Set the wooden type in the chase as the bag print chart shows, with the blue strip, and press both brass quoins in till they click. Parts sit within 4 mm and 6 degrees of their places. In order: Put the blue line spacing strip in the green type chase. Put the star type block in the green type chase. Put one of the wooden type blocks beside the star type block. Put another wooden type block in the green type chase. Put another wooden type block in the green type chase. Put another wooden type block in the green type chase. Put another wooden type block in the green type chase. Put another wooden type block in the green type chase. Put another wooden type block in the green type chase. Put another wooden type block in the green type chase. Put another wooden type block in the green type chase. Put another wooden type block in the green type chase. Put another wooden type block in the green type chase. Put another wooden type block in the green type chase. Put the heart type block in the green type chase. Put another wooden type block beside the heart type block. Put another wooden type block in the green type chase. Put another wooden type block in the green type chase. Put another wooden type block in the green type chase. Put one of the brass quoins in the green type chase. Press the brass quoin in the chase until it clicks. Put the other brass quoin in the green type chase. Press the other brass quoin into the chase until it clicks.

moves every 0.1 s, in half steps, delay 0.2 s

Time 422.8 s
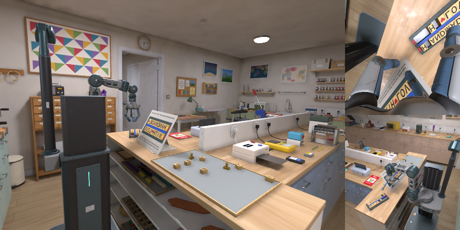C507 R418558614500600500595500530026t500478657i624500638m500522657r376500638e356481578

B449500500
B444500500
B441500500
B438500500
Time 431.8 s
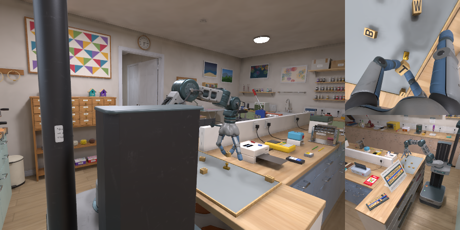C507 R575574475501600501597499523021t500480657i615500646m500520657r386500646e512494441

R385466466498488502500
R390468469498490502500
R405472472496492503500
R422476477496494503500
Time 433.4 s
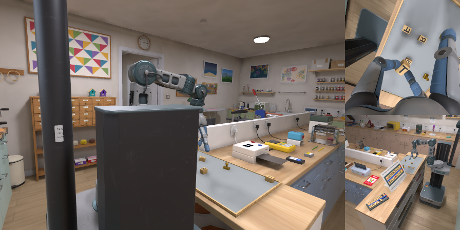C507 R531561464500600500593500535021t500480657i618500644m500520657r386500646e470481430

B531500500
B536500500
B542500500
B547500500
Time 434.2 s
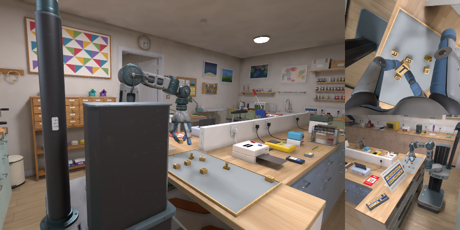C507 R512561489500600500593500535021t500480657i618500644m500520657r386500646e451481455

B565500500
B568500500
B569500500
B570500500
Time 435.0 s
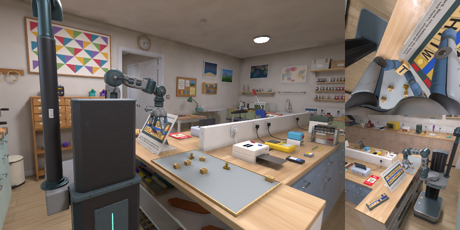C507 R477561535500600500593500535021t500480657i618500644m500520657r386500646e415481501

B571500500
B570500500
B568500500
B565500500
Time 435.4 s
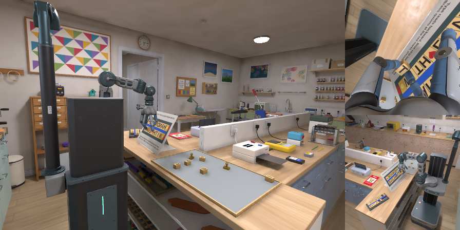C507 R457561561500600500593500536021t500480657i618500644m500520657r386500646e396481527

B563500500
B560500500
B556500500
B551500501
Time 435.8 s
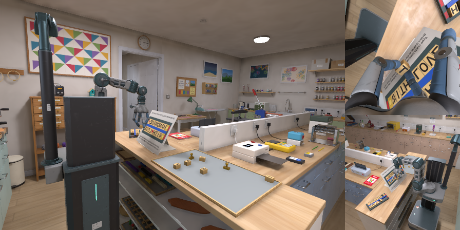C507 R440561584500600500593500536021t500480657i618500644m500520657r386500646e378481550

B547500501
B543500500
B538500500
B533500500
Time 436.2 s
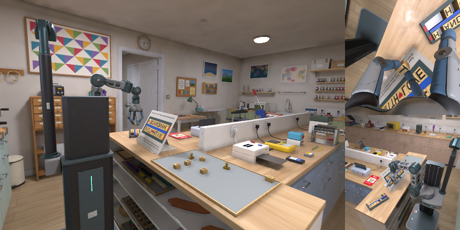C507 R425561603500600500593500536021t500480657i618500644m500520657r386500646e364481569

B527500500
B521500500
B516500500
B510500500
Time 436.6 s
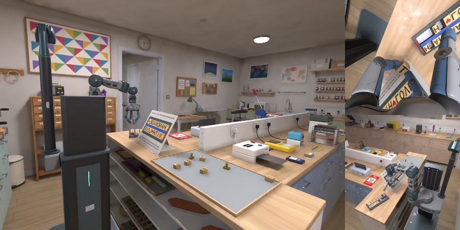C507 R416561615500600500593500536021t500480657i618500644m500520657r386500646e355481581

hold
hold
hold
hold
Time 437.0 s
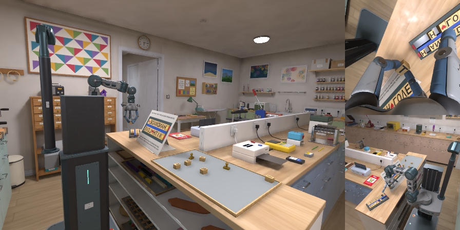C507 R413561619500600500593500536021t500480657i618500644m500520657r386500646e352481584

R499504504500508500500
R498510511500520500500
R496518521500536500500
R495524527500550500500
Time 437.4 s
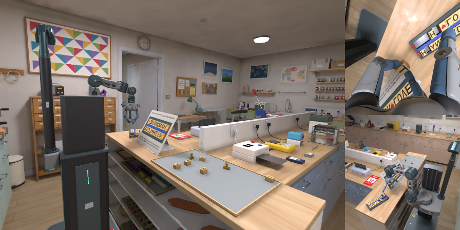C507 R413562619500600500594500534021t500480657i618500644m500520657r386500646e352481584

R496528531500560500500
R494530534500562500500
R495532536500564500500
R493532534500564500500
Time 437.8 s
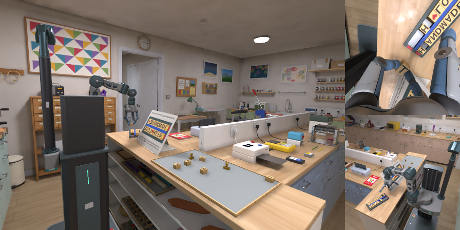C507 R413566624499600500600501500021t500480657i618500644m500520657r386500646e354481588

R494530534502564498500
R494530534502564498500
R493530534500564500500
R494532534500562500500
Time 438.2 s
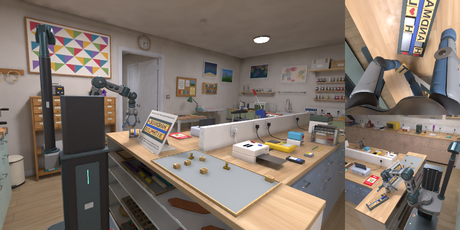C507 R412573631500600500589500455021t500480657i618500644m500520657r386500646e356483593

R495532536502562500500
R494530534502562500500
R494526530500558500500
R495524525500550500500
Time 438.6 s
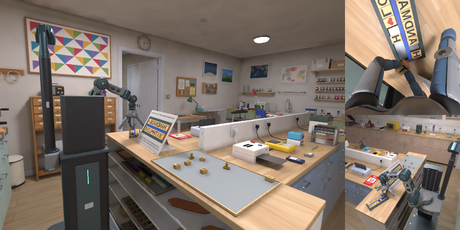C507 R410580639500600500559500420021t500480657i618500644m500520657r386500646e359485598

R496516519502534500500
R498510511502520500500
R499504504500510498500
hold
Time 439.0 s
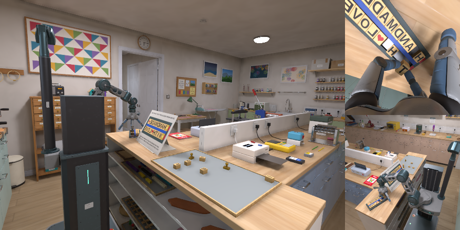C507 R409585644499600500527500404021t500480657i618500644m500520657r386500646e361488602

hold
hold
hold
hold
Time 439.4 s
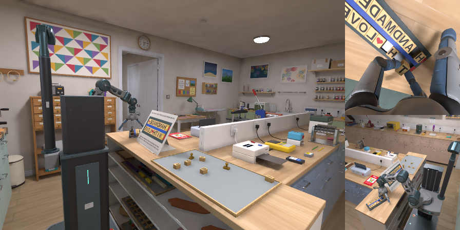C507 R409586645500600500523500403021t500480657i618500644m500520657r386500646e360488603

hold
R500512500503500493500
R498522498504500489500
R496524499504500489500
R498518498502500491500
R502512500
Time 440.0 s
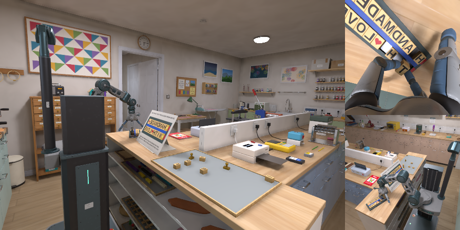C507 R409588645504600501523500403021t500480657i618500644m500520657r386500646e359488603

R504508501
R507508503
R504510501
R502512502499500506500
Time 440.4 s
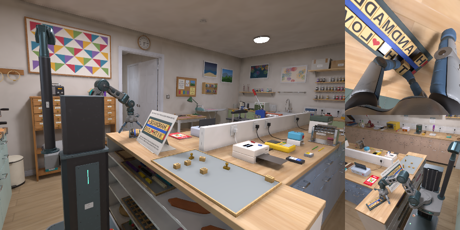C507 R409591645508600502523500403021t500480657i618500644m500520657r386500646e358488603

R501514504496500511500
R500510510496500511500
R497508517498500509500
R496504519
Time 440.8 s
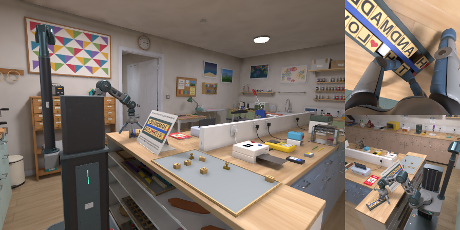C507 R410593645504600501523500403021t500480657i618500644m500520657r386500646e362489605

R496502519
R497500515
R498500509
hold
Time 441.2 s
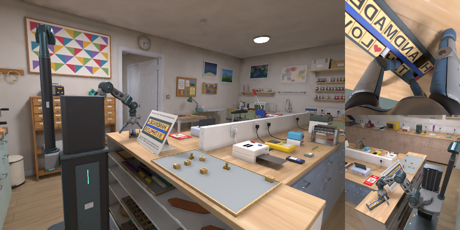C507 R409594649500600500523500403021t500480657i618500644m500520657r386500646e364491607

hold
hold
hold
Rt500501500m500498500
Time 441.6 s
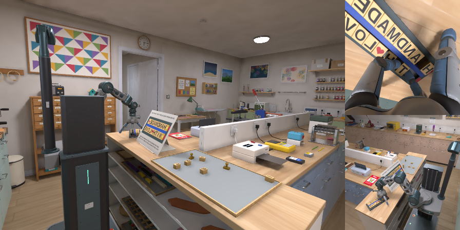C507 R409594650500600500523500403021t500480657i618500644m500520657r386500646e364492608

Rt500501500m500501500
Rt500498500m500502500
Rt500497500m500503500
hold
Rm500501500
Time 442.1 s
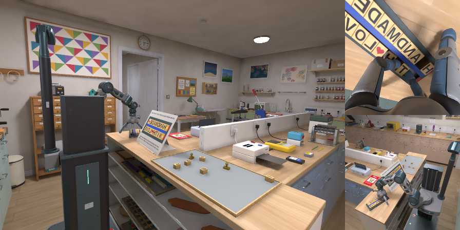C507 R409594650500600500523500403023t500479657i618500644m500522657r386500646e364492608

hold
hold
R500486500
R500470500
R500450498500498500500t500499500i503500498r496500497
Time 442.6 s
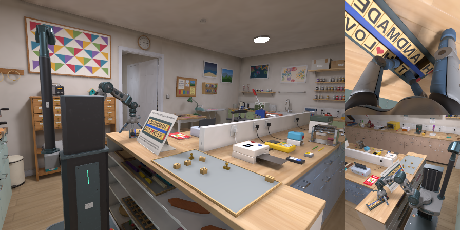C507 R409594650500600500523500403027t500477657i618500644m500523657r386500646e364492608

R501438496500492500500t500501500i506500494m500499500r490500492
R500442488500478500500t500501500i505500495r491500493
R500454480500462502500t500501500i504500496r493500494
R501464473500446502500
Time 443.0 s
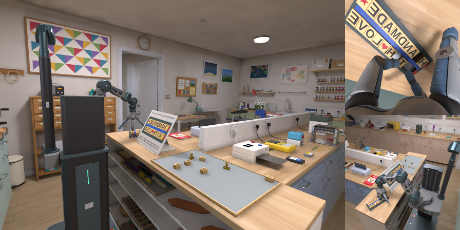C507 R409583649500600500527500404027t500477657i621500641m500523657r381500642e361489605

R504468469500438500500
R501468465498434500500
R501468465498434500500
R502468467500434500500
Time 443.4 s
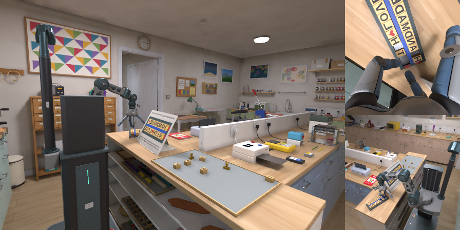C507 R409576644500600501563501422025t500478657i624500638m500522657r376500638e359486599

R501468465500434500500
R501468465498434500500
R501468465498434500500
R502468467500434500500
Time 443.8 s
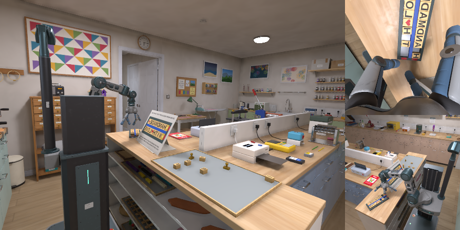C507 R410569636500600501592500461025t500478657i624500638m500522657r376500638e356483594

R502468467500436500500
R500472469498442500500
R501476473498448500500
R500482482500462500500
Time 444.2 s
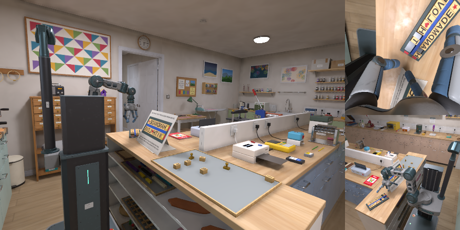C507 R410562629500600501600500507025t500478657i624500638m500522657r376500638e353481588

R502488487500478500500
R501494494498490500500
hold
hold
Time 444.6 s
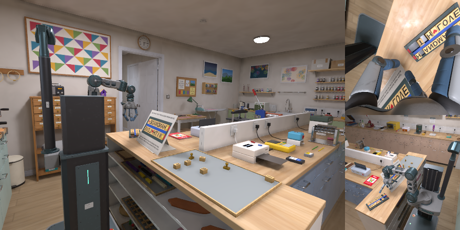C507 R410559625500600501595500531025t500478657i624500638m500522657r376500638e351481585

hold
B498500500
B493500500
B488500500
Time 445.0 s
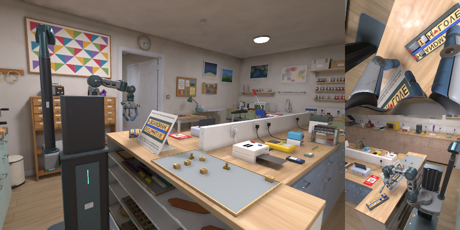C507 R410559625500600500595500532025t500478657i624500638m500522657r376500638e351481586

B483500500
B479500500
B474500500
B469500499
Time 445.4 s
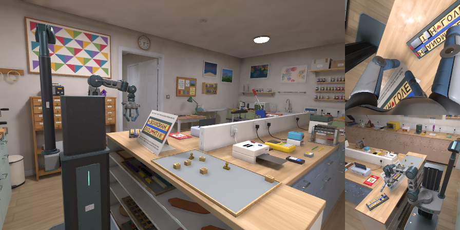C507 R414559621500600500595500532025t500478657i624500638m500522657r376500638e354481582

B465500499
B461500500
B456500500
B452500500
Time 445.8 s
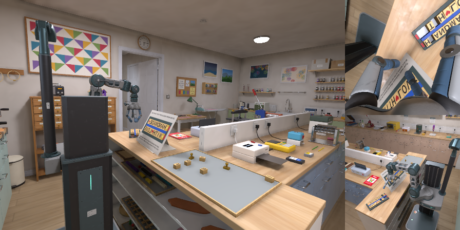C507 R422559609500600500595500532025t500478657i624500638m500522657r376500638e362481571

B449500499
B446500499
B442500499
B439500500
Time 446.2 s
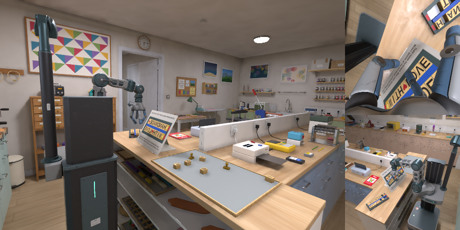C507 R436559592500600500595500531025t500478657i624500638m500522657r376500638e375481555

B437500500
B435500499
B432500499
B430500499
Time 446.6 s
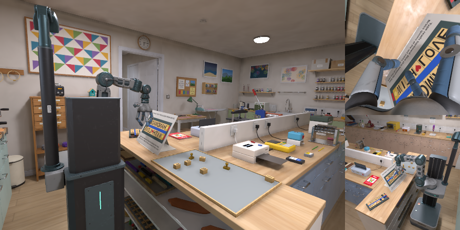C507 R452559570500600500595500531025t500478657i624500638m500522657r376500638e391481533

B429500500
B428500500
B427500499
B427500499
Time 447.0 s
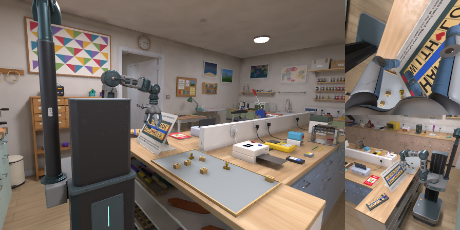C507 R471559545500600500595500531025t500478657i624500638m500522657r376500638e410481509

B427500499
B427500499
B427500499
B428500500
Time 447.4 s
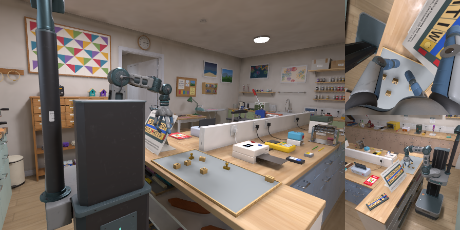C507 R491559519500600500595500531025t500478657i624500638m500522657r376500638e430481483

B429500500
B430500499
B432500499
B435500499
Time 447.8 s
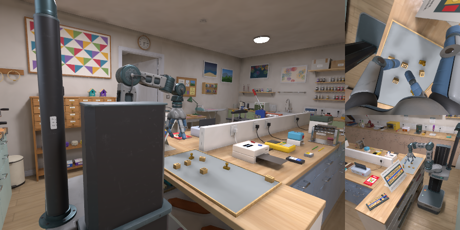C507 R510559493500600500595500531025t500478657i624500638m500522657r376500638e449481457

B438500500
B440500500
B442500500
B446500499
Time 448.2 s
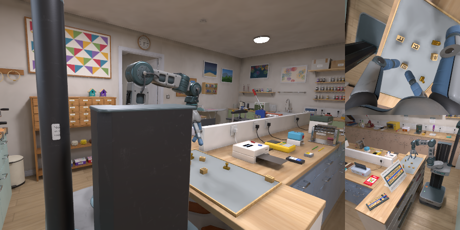C507 R528559470500600500595500531025t500478657i624500638m500522657r376500638e466481433

B450500499
B453500500
B457500500
B461500500
